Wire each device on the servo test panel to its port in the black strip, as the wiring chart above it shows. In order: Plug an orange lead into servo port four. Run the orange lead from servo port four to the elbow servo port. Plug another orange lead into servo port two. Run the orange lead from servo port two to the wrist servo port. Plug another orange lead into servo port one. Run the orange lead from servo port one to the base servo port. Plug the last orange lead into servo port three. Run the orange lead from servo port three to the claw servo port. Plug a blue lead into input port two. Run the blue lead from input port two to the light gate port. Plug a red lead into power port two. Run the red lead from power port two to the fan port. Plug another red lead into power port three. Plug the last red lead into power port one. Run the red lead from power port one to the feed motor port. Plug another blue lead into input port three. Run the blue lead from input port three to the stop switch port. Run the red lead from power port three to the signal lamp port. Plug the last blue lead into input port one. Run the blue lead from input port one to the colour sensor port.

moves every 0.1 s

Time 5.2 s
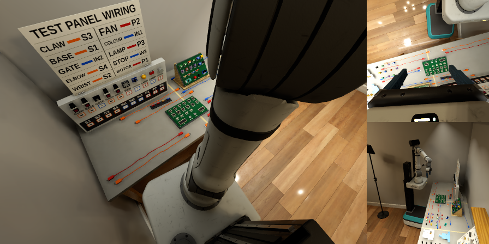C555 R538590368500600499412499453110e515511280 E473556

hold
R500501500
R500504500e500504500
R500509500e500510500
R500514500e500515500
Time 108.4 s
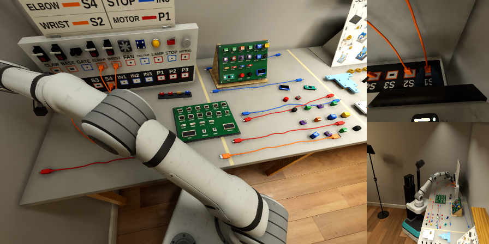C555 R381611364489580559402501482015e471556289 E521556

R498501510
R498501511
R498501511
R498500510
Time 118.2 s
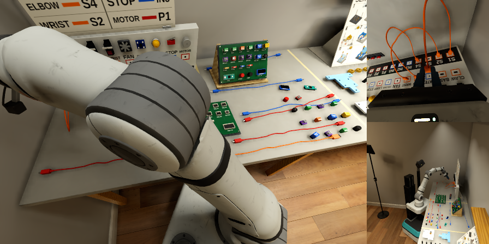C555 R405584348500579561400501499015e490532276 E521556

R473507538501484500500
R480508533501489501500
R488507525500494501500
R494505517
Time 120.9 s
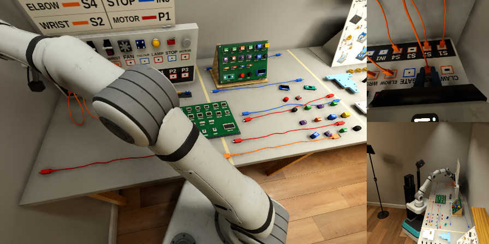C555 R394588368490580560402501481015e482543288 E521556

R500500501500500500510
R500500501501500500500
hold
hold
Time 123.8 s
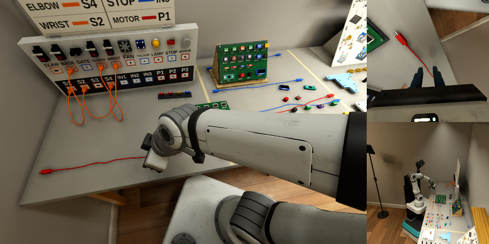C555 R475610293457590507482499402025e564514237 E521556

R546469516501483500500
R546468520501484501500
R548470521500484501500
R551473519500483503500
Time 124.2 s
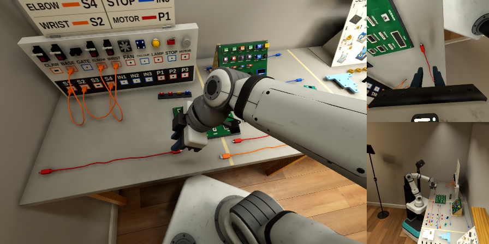C555 R494598300455589497506500400025e560517223 E521556

R554479517500483504500
R557487511499483506500
R558495507497483507500
R559504503496483508500
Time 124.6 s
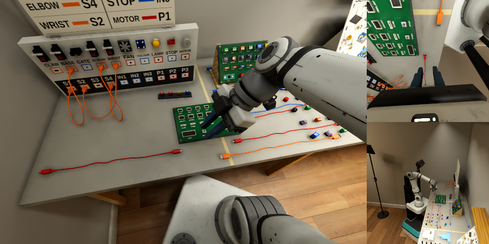C555 R516592305448584485529501404025e545515225 E521556

R558512499495483509500
R556520497494484509500
R552525496494486508500
R538526497496490505500
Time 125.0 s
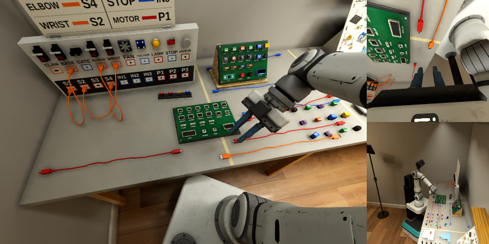C555 R538599304442575468549501413025e543512246 E521556

R523523498497494503500
R510514499
hold
hold
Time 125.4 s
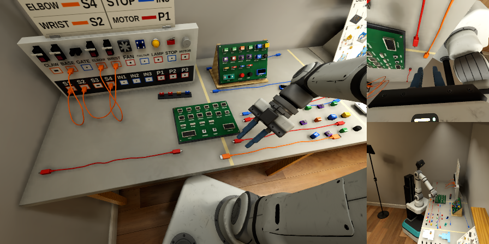C555 R543605303441572463554500416025e546512254 E521556

hold
hold
hold
R491509496500500499506
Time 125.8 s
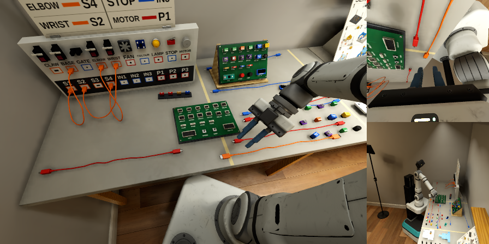C555 R543605303442572463554500416025e546511254 E521556

R483518491
R478525488500501499500
R480527490
R486528493501501500500
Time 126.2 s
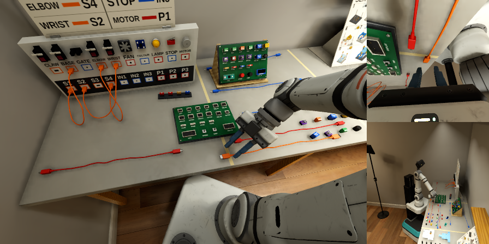C555 R535616299443573463553499415031e546511254 E521556

R494527497
R498520499
R500512500
R500505500
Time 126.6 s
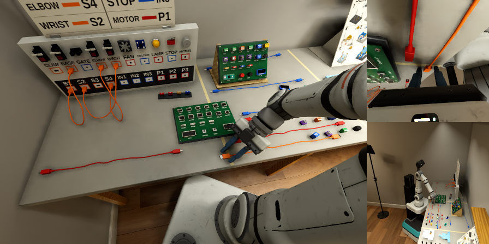C555 R534623298442573464553500415031e548512259 E521556

hold
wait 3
R500501500
R500499500
hold
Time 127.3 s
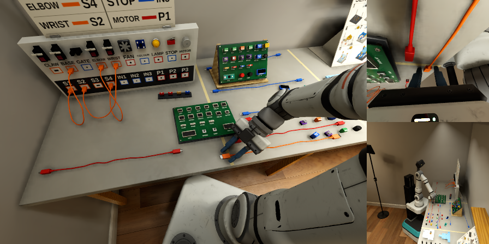C555 R534622298442573464553500415031e548512259 E521556

hold
hold
R501499500500500500469
hold
R500500500
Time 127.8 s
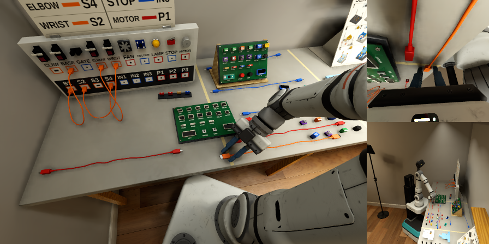C555 R534622298442573464553500415022e548512259 E521556

hold
hold
hold
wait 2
R503488501500501500500
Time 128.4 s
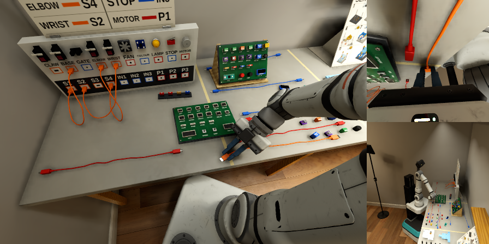C555 R534622298442573464553500415015e548512259 E521556

R506474502500502499500
R513459503501504498500
R518451505501507498500
R523448506500509499500
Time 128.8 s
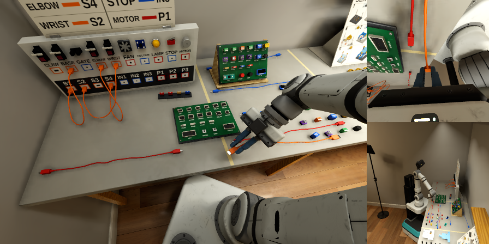C555 R539608300442575469547500412015e543512247 E521556

R526448507500509499500
R528449508500510498500
R529450508500511498500
R531452509500512498500
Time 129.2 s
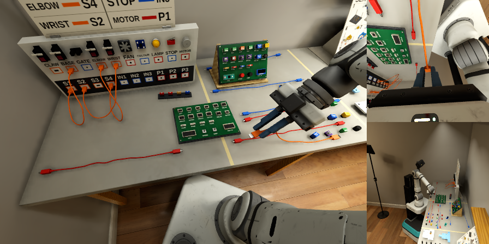C555 R550587303440577478534500406015e538512241 E521556

R534454510500514499500
R537456511500517500500
R539459512500519500500
R539464513499520500500
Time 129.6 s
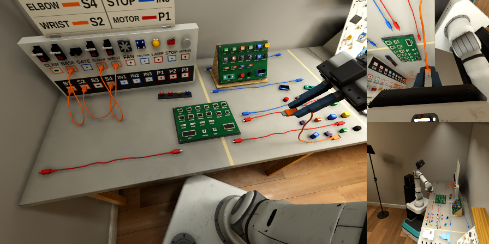C555 R565569307437578492512500401015e538512245 E521556

R538468512499520501500
R537472512500520502500
R537475512501520502500
R536478512501520502500
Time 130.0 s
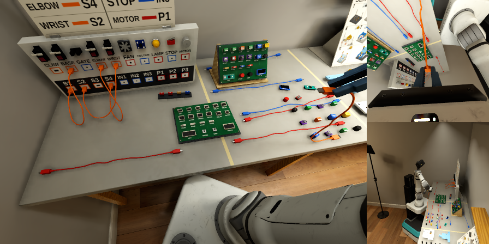C555 R580556312436576510484500401015e543511251 E521556

R535480512501520502500
R534481512501521502500
R534481512501521502500
R534481511501520502500
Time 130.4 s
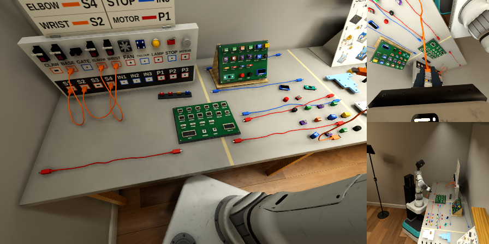C555 R592549317439575527459500409015e549512254 E521556

R534481511501520502500
R534481511502520502500
R534480511502520501500
R534479510502520501500
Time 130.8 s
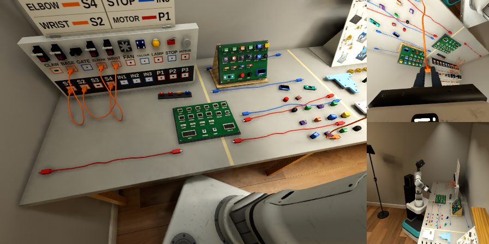C555 R608540322449572546433500426015e555512257 E521556

R534477510502520501500
R534476510503520502500
R534475510503520501500
R531475509502518501500
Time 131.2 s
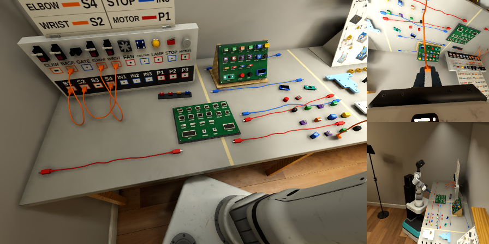C555 R623530326463570561415500448015e560513258 E521556

R525477507502515501500
R515486504
R505494501501503500500
hold
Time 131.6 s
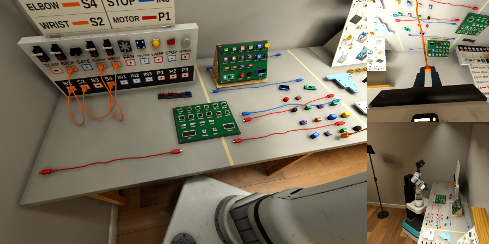C555 R630524328471568567408500460015e564513259 E521556

hold
hold
hold
hold
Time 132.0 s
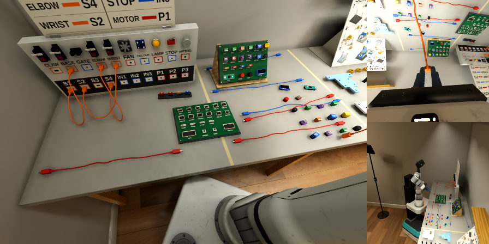C555 R630524328471568567408500460015e564513259 E521556

R489481500500498500500
R477462499500496500500
R470456499500495500500
R471463500500495500500
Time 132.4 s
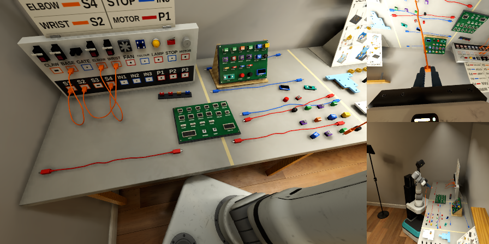C555 R624514328469569566410500457015e563513259 E521556

R471472501501495500500
R468479501501495500500
R462487502501493501500
R458493504500492501500
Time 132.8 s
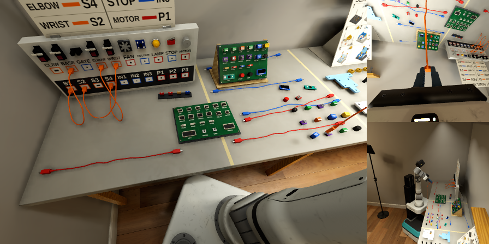C555 R609503328463568563414500450015e559513259 E521556

R453497505500491501500
R450498505501491500500
R450499506501490500500
R450499505500490501500
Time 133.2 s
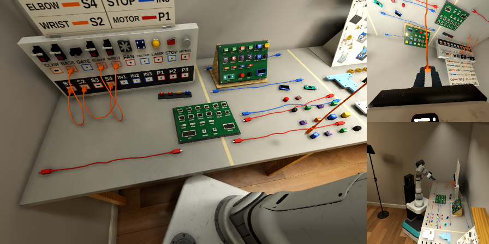C555 R589502330455568559421501439015e548512254 E521556

R450500505500490501500
R449500504501491501500
R448499502501491500500
R447499501501491500500
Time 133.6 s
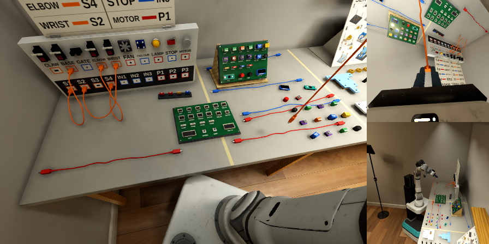C555 R571503332448567553429500430015e540512248 E521556

R446499499500490501500
R445499497500490501500
R444499495501491501500
R443499493501491501500
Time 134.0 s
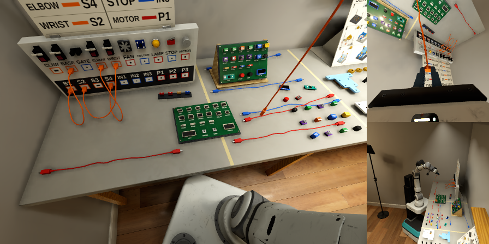C555 R548502331441567546439500421015e536513239 E521556

R442499490501491501500
R443499490500491501500
R443498488500491501500
R443498488500491501500
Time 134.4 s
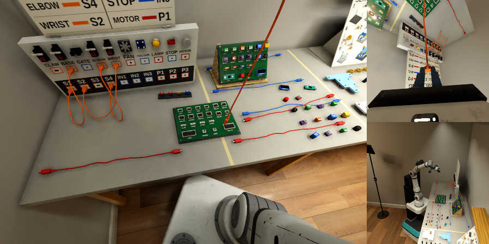C555 R524502327435566538449500414015e539514230 E521556

R443499488501491501500
R443499488501491501500
R443499488501491502500
R443499488500491502500
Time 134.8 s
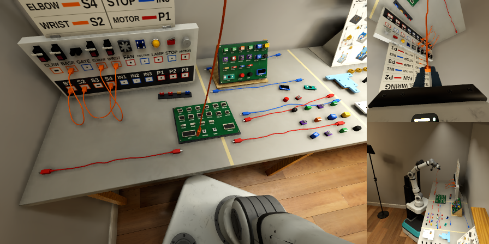C555 R498502321430565529462501408015e548515227 E521556

R448503490500492501500
R455507492500493501500
R462515494500494501500
R468523496500494501500
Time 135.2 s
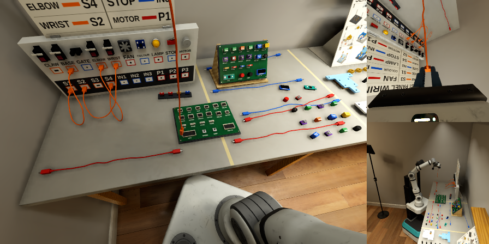C555 R481504318427565523471501404015e555514231 E521556

R471532497500495501500
R471538498500495501500
R466538497500496500500
R460535497500497498500
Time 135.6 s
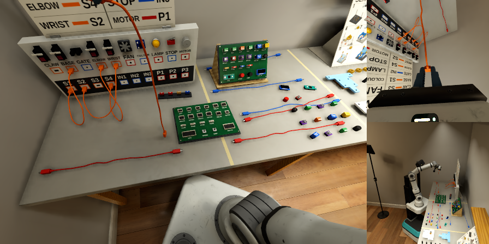C555 R466520316425564517478500402015e558514233 E521556

R453527496499498497500
R448520496499499496500
R445518496499499496500
R444517496499499496500
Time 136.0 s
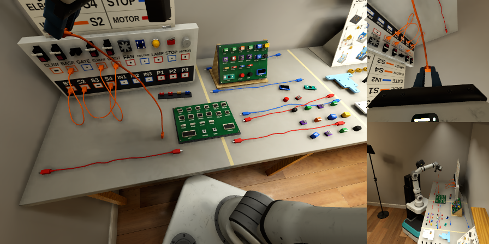C555 R446530314429569515480501402015e554512244 E521556

R444518496498500496500
R444518496498500496500
R444519496499500495500
R445519497499500495500
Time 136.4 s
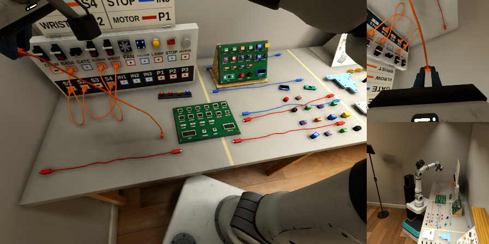C555 R426536312433573513481500402015e540512256 E521556

R446521500498502495500
R448524504498504496500
R454528511499509496500
R461531519499513496500
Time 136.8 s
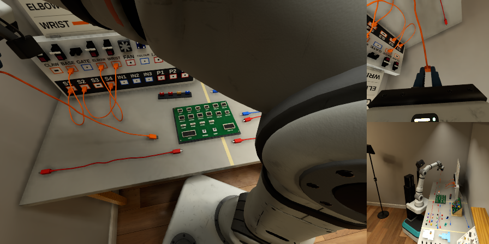C555 R405546313439578514477499403015e520515265 E521556

R476529525499517497500
R490527530499519498500
R502523531499520499500
R507522532500520500500
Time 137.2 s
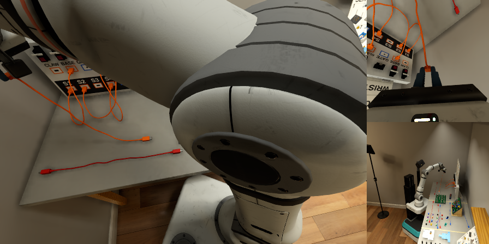C555 R396559325449581528451499413015e510519269 E521556

R511523532500521500500
R514523532500521500500
R514525532500520500500
R513528531501520500500
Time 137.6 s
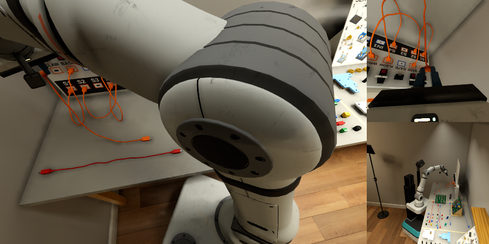C555 R401567336458581540430499428015e508520271 E521556

R513532531502520501500
R513536530502520501500
R511542528503519502500
R509548525504519502500
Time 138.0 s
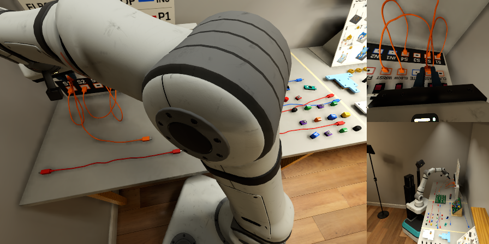C555 R406583350471579553412499453015e504523275 E521556

R507551524505517502500
R506551523505515501500
R503543522504511501500
R502532521503507501500
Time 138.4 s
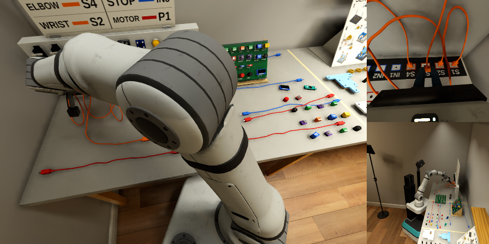C555 R409603360482575563404500473015e496529280 E521556

R500520518502504501500
R499512513
R499505506500501500500
hold
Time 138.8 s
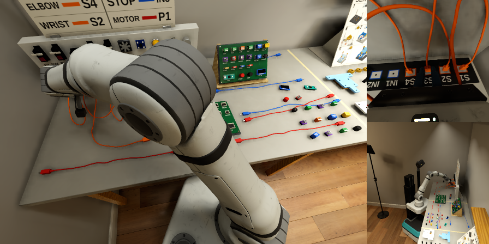C555 R409609365484574565403500477015e493532283 E521556

hold
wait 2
R500500501
R499501502500500499500
R499501504
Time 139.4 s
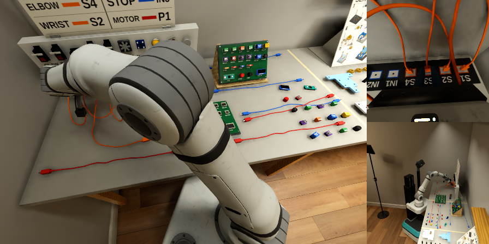C555 R409610366485574565403501477015e492532284 E521556

R499502505500501499500
R499501506
R499502506
R499500506
